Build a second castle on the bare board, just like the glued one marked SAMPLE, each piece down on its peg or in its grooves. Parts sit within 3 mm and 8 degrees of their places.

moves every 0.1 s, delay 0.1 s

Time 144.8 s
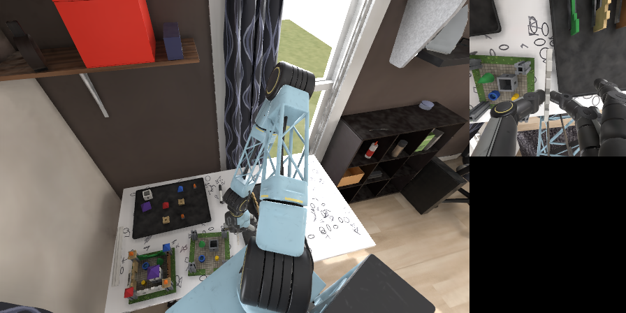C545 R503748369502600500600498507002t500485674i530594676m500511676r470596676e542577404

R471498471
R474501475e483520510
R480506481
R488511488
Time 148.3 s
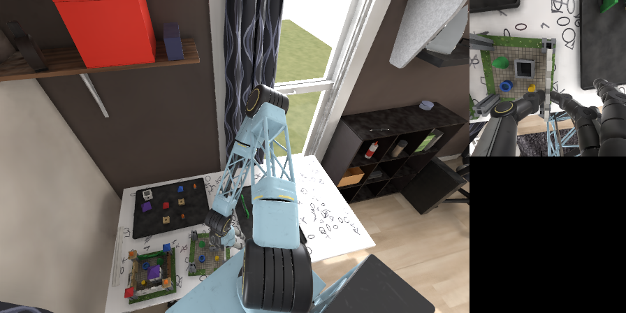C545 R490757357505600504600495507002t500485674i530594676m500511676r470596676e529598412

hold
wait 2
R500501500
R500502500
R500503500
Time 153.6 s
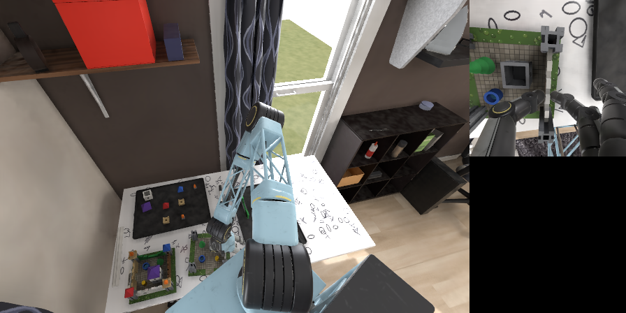C545 R490773357505600504600495507012t500480675i530594676m500516677r470596676e529616415

Ri500516492m500503501r500516491
R500496500t500498501i500517491m500503501r500517490
R500491500i500516490m500503501r500516490
R500483500i500514490r500513491
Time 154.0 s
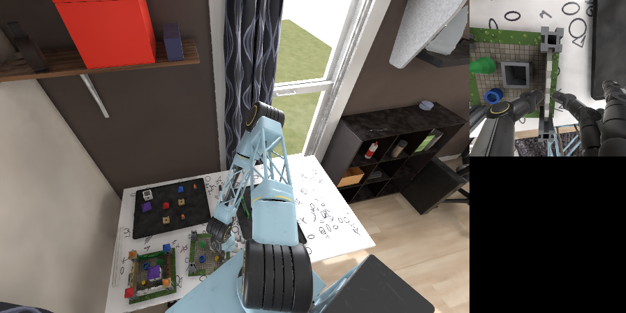C545 R490772357505600504600495507017t500478675i530611668m500519678r470613666e529614415

R500476500i500512490r500511492
R500474500t500499500i500508493m500501500r500507494
R500477499i500504497r500504497
R499485499
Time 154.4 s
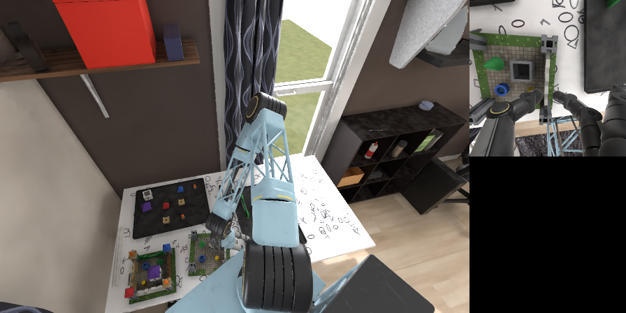C545 R490761357505600504600495507019t500478676i530620661m500520678r470622659e529602413

R499494500r500503497
R500499500
Rr500501499
hold
R502499503
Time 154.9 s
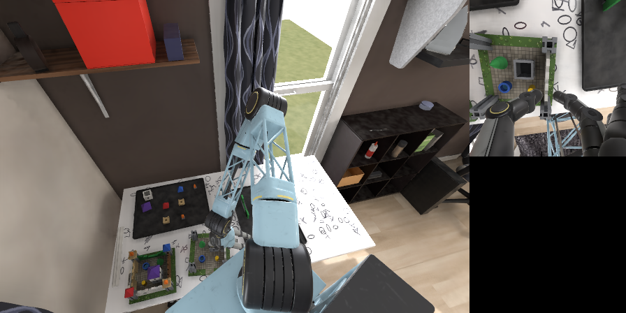C545 R490760357505600504600495507019t500477676i530624657m500520678r470625657e529600413

R505498506
R509497511
R512496517
R517496523500499500500e518480494
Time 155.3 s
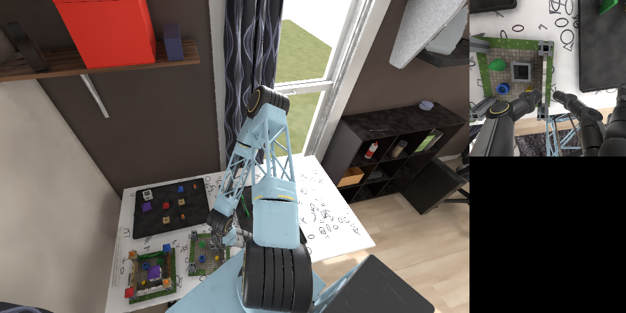C545 R493759360505600504600495507019t500477676i530624657m500520678r470625657e532596412

R521497528
R525499532499498501500
R527500536499497501500
R528501537499497501500
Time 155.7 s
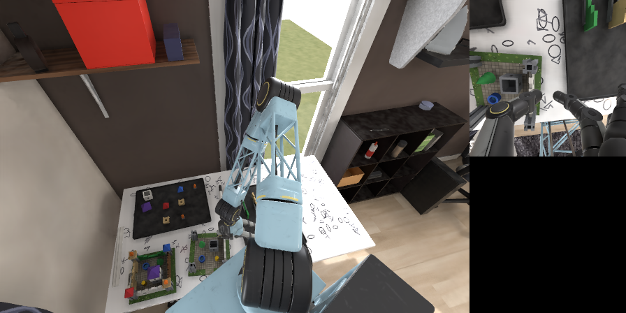C545 R502758373504600504599496510019t500477676i530624657m500520678r470625657e540586408

R529502537499497500500t500499500m500501500
R529502538499497500500
R528502538499497501500
R528502538500497501500m500501500
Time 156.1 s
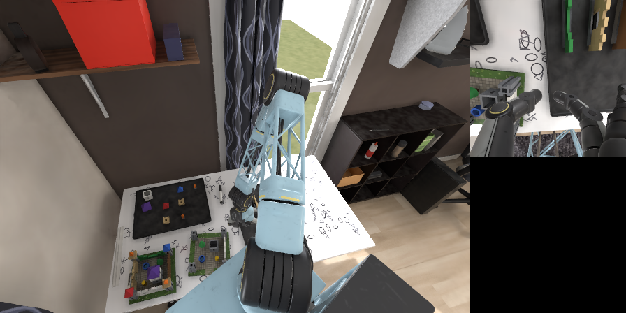C545 R515759389503600502599497515021t500477676i530624657m500521678r470625657e541578405

R529502537500497500500t500499500
R528502537499496500500m500501500
R527501538499496500500
R528501538499497500500
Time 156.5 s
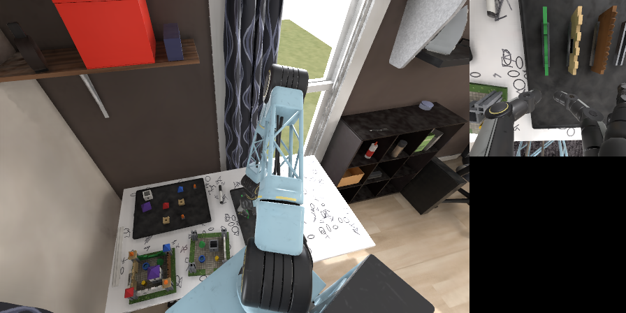C545 R527760406501600501598499520022t500476676i530624657m500522678r470625657e537575405

R529502538500497500500
R529503538500497500500
R528503538500498500500
R526503536500498500500
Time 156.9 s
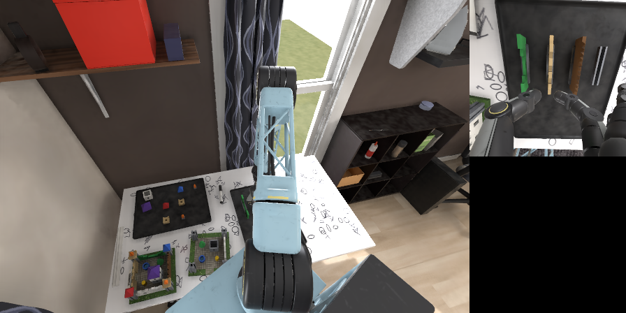C545 R539761422500600500597500524023t500476676i530625657m500522678r470625657e530578406

R524504532
R521507527
R515509521
R509510513
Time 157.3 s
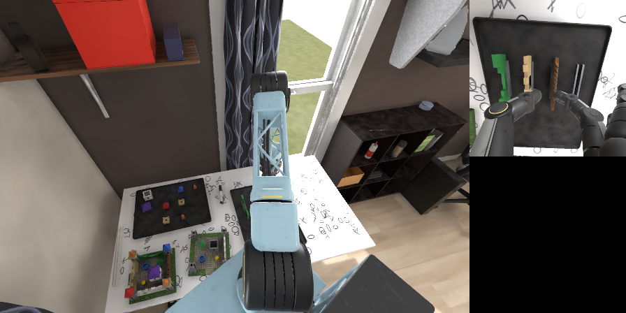C545 R549763435500600500597500526023t500476676i530625657m500522678r470625657e529584408

R504510505
R501507501
R499503499500500500500
hold
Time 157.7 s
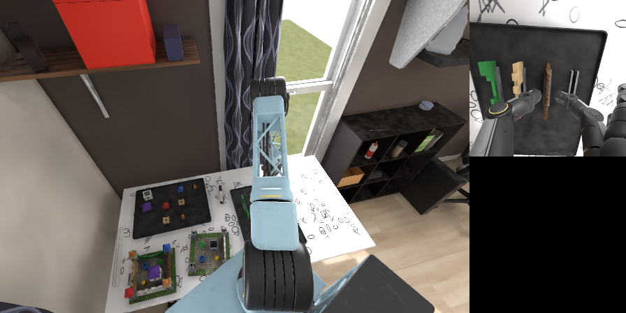C545 R550767438500600500597500526023t500476676i530625657m500522678r470625657e529587409

hold
R500500500
hold
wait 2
R500503499t500501500m500497500r500499501
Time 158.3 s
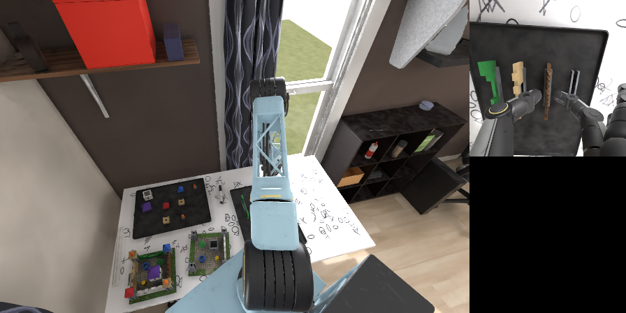C545 R550767438500600500597500526023t500476676i530625657m500522678r470625657e529587410

R501506498t500504499i500496504m500493498r500495504
R501509498t500501500i500501500m500499500r500499500
R501511499t500505499i500498502m500495498r500498501
R500513499t500500501i500501499m500503501r500503498
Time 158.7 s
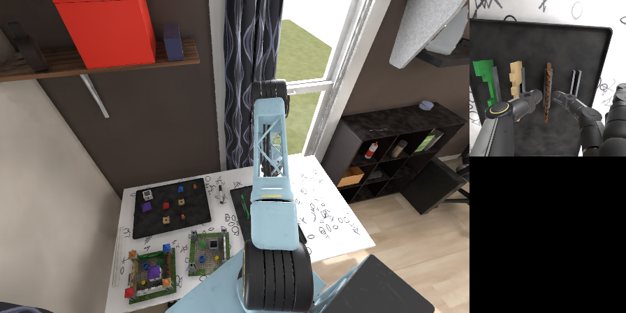C545 R550771437500600500597500526017t500478675i530624658m500518677r470622659e531591410

R500512499
R500509500
R500505500t500499500i500502498
R500503500
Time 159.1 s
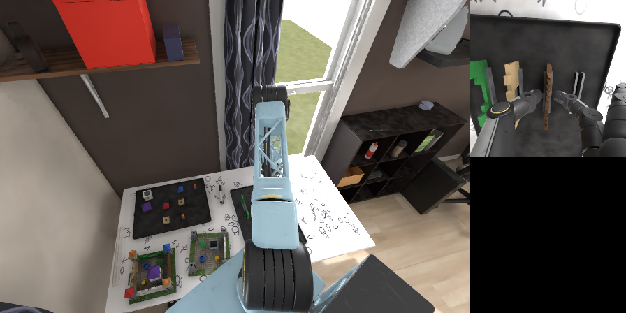C545 R550775437500600500597500526019t500478676i530623659m500520678r470625657e532594411

hold
Ri500503497
Rt500502500i500502498m500499500
Rt500501500m500499500
Rt500505499i500501499m500493498r500499501
Rt500501500i500503497m500499500r500500499
Rt500502500m500499500
